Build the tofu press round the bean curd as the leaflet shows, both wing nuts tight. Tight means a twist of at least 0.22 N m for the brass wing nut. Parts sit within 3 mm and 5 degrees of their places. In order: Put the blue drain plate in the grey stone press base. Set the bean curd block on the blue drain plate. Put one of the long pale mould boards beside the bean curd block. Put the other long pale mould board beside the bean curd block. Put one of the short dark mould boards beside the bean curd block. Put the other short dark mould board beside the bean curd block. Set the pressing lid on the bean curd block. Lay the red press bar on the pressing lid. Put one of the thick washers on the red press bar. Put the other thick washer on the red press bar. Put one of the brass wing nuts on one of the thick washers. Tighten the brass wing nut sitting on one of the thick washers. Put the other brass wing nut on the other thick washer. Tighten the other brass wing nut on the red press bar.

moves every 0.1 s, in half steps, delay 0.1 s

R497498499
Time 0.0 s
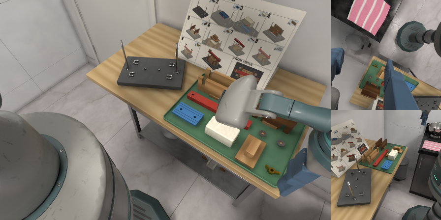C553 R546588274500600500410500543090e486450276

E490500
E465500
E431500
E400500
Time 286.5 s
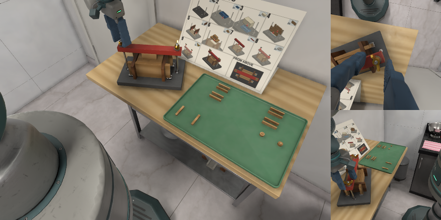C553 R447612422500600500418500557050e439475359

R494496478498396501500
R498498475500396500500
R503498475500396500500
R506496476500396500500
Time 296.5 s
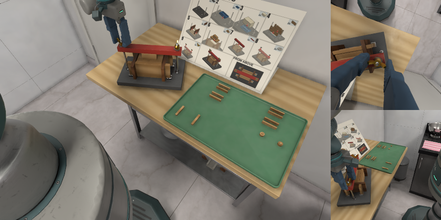C553 R447613422500600499428500569042e440476360

R515496507501568499500
R516496505501568498500
R517496503502568501500
R517496501502568501500
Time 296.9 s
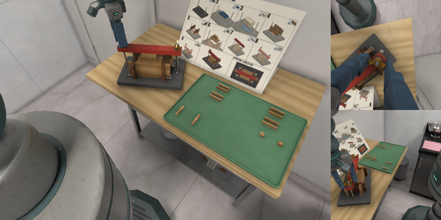C553 R450613424499600499472500596042e442477360

R516496501501566498500
R514496498500556498500
R512496498500542498500
R508496497500522500500
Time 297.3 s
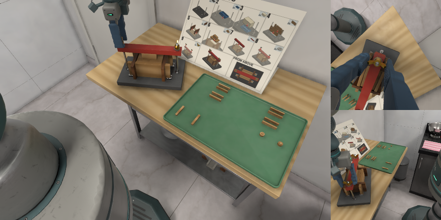C553 R452613424500600500514500599042e443477360

R506496499
hold
hold
R502498498500500500500
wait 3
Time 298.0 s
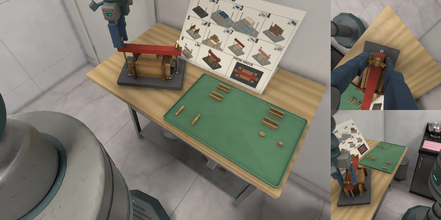C553 R452613424500600500517501599042e443477360

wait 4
R500498498500500500515
R500498498500500500508
hold
hold
R500496498500494500500
R498496500502472500500
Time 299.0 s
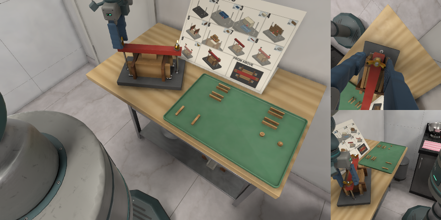C553 R452613424500600499517501599050e443478360

R494496503502448500500
R488498499500422500500
R482498493500406500500
R480498488500398500500
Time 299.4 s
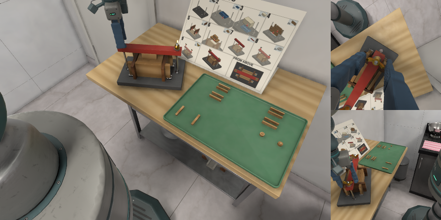C553 R450613425500600500472500596050e441477360

R482496486500396500500
R485496483500396500500
R488496480500398500500
R491496477500398500500
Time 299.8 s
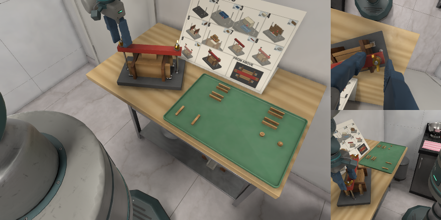C553 R446613422500600500413500549050e439475359

R496496476498396501500
R501498475498396500500
R505498476500396502500
R508498477500398502500
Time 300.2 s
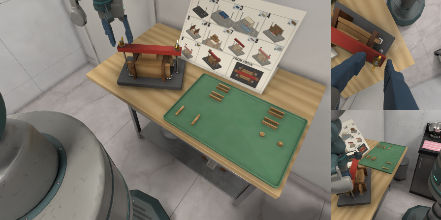C553 R445613417500600500404500473050e439473358

R513496477500398500500
R516496482500396500500
R518496487500400500500
R517498493500418500500
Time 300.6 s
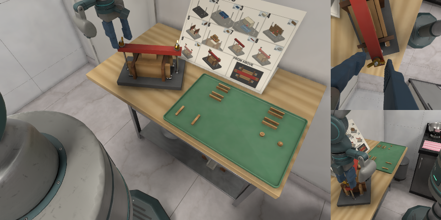C553 R448612413500600500450500414050e441472356

R514498496500440500500
R508498498500468500500
R502498498500490498487
hold
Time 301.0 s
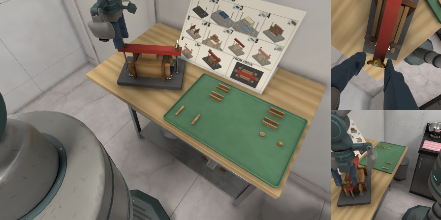C553 R450613413500600500485500401050e442472356

R500498498500502500500
hold
hold
R502498498500500500493
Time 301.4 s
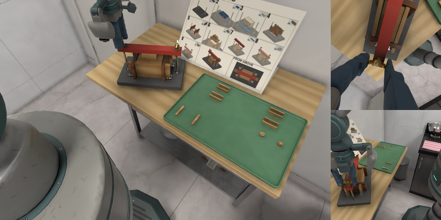C553 R450613413500600500484500401042e442472356

R502498498500500500504
hold
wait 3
R498498498500516500500
R496498499500534500500
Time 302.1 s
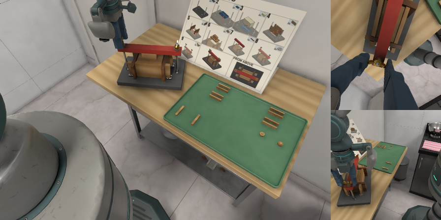C553 R450613413500600500483500401042e442472356

R492498502502552500500
R490498503502562499500
R492496506501568502500
R492496507501568502500
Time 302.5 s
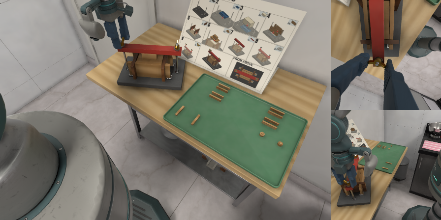C553 R448613414501600500445500416042e441472357

R493498508501568502500
R494498508501570501500
R497498510502570501500
R497498512502568501500
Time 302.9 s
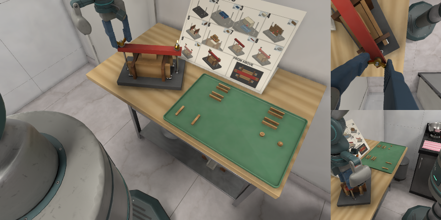C553 R446613416500600499411500455041e440473358

R499498513502568501500
R501498513502570501500
R504498513502570500500
R506498512502568500500
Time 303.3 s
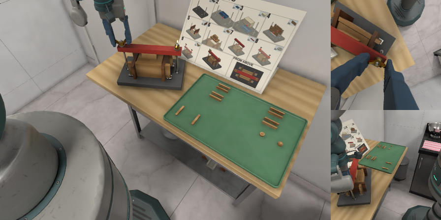C553 R446613419500600499400500505041e439475359

R507498511502568500500
R509498512502568500500
R511498511500568500500
R512498509502568499500
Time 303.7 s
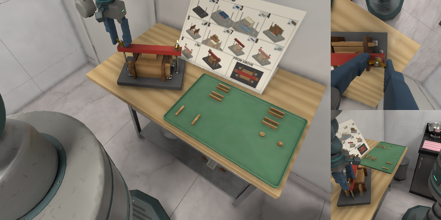C553 R447613422500600499416500554042e440476360

R513498508502568499500
R514496506501568499500
R516496505501568498500
R517496503501568498500
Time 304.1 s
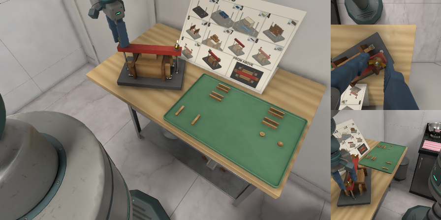C553 R449613423500600499454500589042e441477360

R517498501500568500500
R516498501500566500500
R514498498502556498500
R512498498502542498500
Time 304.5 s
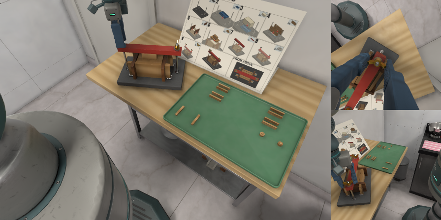C553 R452613424499600499502501600042e443478360

R508498499502522500500
hold
hold
R502498498500500500500
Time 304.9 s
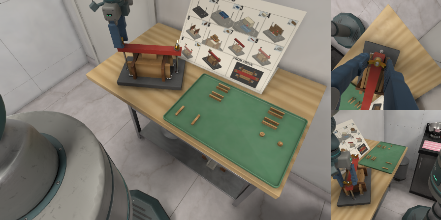C553 R452613424499600500517501598042e443478360

hold
hold
hold
R502498498500500500500
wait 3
R500498498500500500515
R500498498500500500508
hold
hold
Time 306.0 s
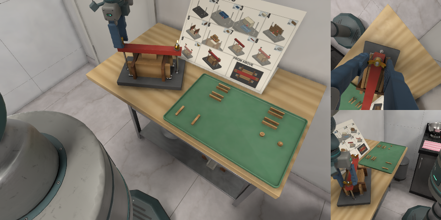C553 R452613424499600500518501598055e443478360

R501496496
hold
hold
R498496498502482500500
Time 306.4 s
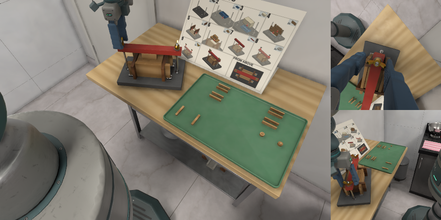C553 R452613424499600499518501598050e443478360

R494496503502460500500
R488496502500434500500
R484496497500412500500
R481496492500400500500
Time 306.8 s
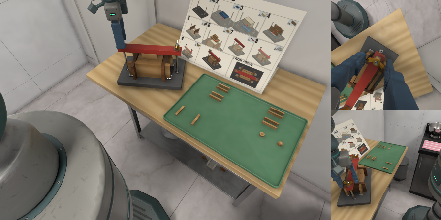C553 R450613424500600500472500596050e442477360

R481496488500398500500
R484498483500396500500
R488498480500396500500
R490496479500396500500
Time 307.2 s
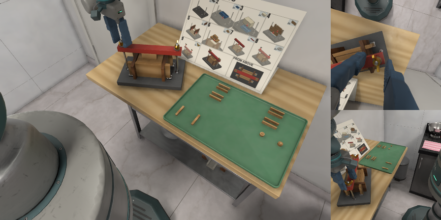C553 R446613422500600500413500548050e439476359

R493496479501396502500
R498498475499398503500
R503498475500398500500
R508496477500396500500
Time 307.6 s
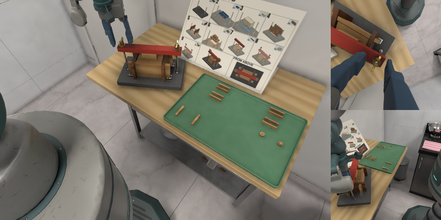C553 R445613417500600500404500473050e439473358

R510496478500396500500
R514498480500396500500
R518498483500398500500
R518496487499410498500
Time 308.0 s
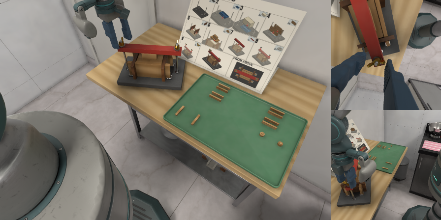C553 R448613413500600500450500413050e441472356

R516496495499428498500
R510498498500454500500
R504498499500480500487
hold
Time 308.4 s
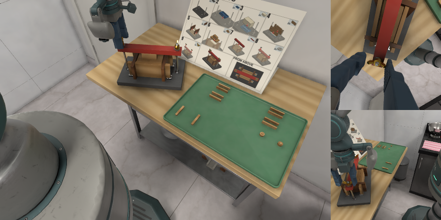C553 R450613413500600500485500401050e442472356

hold
hold
hold
R502498498500500500493
R502498498500500500504
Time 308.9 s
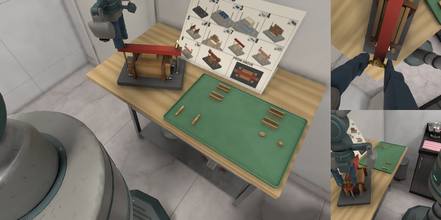C553 R450613413500600500485500401042e442472356

hold
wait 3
R498498498500512500500
R496498499500526500500
R494498501500540500500
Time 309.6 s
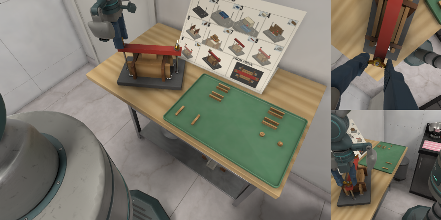C553 R450613413500600500479500402042e442472356

R492498502500548500500
R492498503503550501500
R493498503503552501500
R493498504501552502500
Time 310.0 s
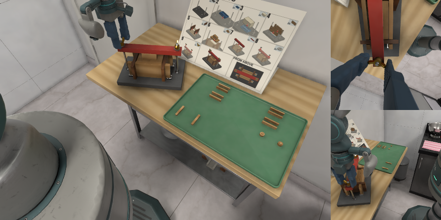C553 R448613414500600500446500416042e441472357

R493498505500552500500
R495498507500552500500
R496498507501552501500
R497498508502550501500
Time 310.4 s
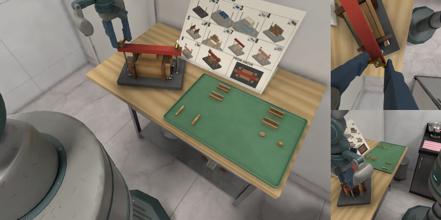C553 R447613415500600499418500443042e440473357

R497498508502550501500
R498498508502552501500
R499498508502552501500
R500498508500552500500
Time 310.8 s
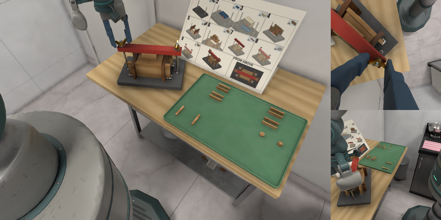C553 R446613417500600500402500479042e439474358

R503498509500550500500
R503498508502550500500
R504498510502552500500
R505498509502552500500
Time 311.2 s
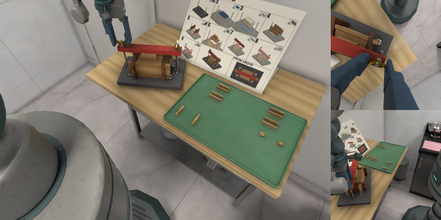C553 R446613420500600499401500517042e440475359

R506496509502552500500
R507496508502550499500
R508496507502550499500
R509496508502552499500
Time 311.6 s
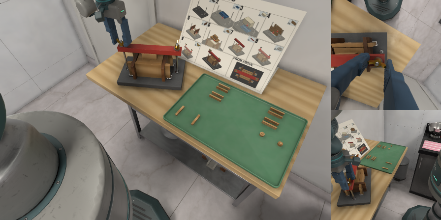C553 R447613421500600499415500553042e440476360

R510496508500552500500
R511496506500552500500
R511496505501552499500
R512496504501550498500
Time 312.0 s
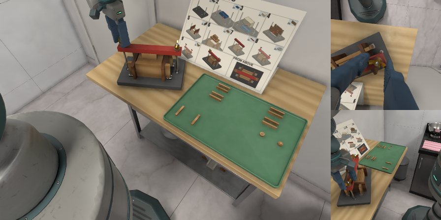C553 R448613423499600499443500582042e441477360

R512496503501550498500
R513496502503552499500
R513496501502552501500
R511496499500552500500
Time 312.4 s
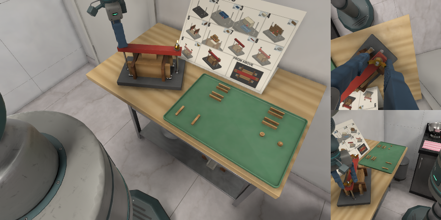C553 R450613424500600500478500597042e442477360

R511496498500550500500
R510496499500542500500
R508496498500532500500
R500498498500500500500
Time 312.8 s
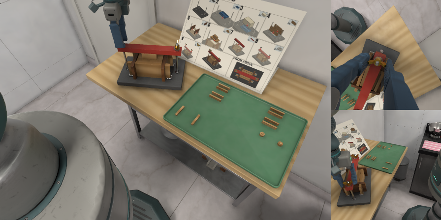C553 R452613424499600500511500599042e443478360

hold
hold
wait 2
R500496498500498500515
R500496498500498500506
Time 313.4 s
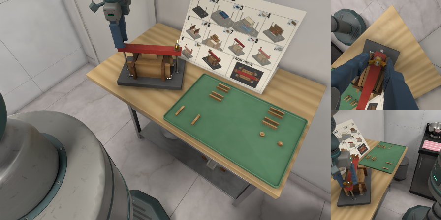C553 R452613424499600499509501600042e443478360

hold
hold
hold
R498498498500486500500
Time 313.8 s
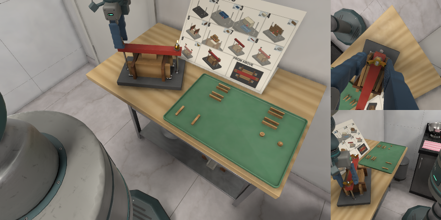C553 R452613424499600499508501600048e443478360

R492498499502462500500
R488498499502446500500
R488498493500444500500
R493498493500458502500
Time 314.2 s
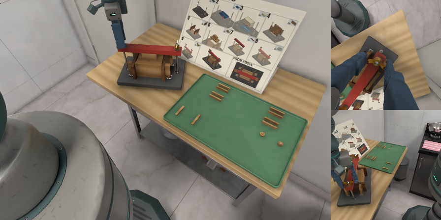C553 R450613424500600500474500597048e442477360

hold
hold
R501496498500500500500
hold
hold
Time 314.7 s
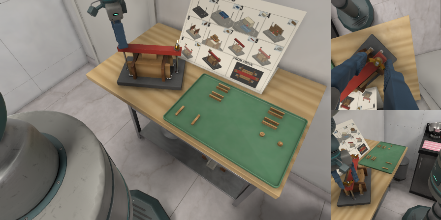C553 R450613424499600500466500594048e442477360

hold
R501498496
R500498494500500500485
hold
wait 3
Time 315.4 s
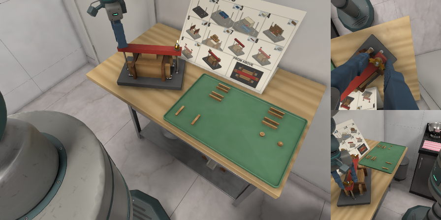C553 R449613424499600500466500594041e442477360

hold
hold
R501496496500500500490
hold
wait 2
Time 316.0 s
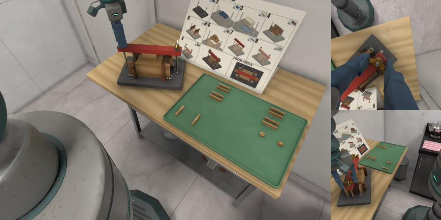C553 R449613423499600500466500594040e442477360

hold
R501496496500504500500
R503496497500508500500
R503496497500512500500
R503496497500510500500
R503496497500508500500
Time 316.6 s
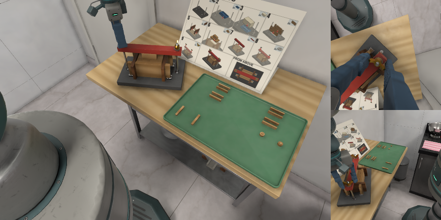C553 R450613424499600500471500596040e442477360

hold
R503496497500504500500
R503496497500504500500
R501496496500504500500
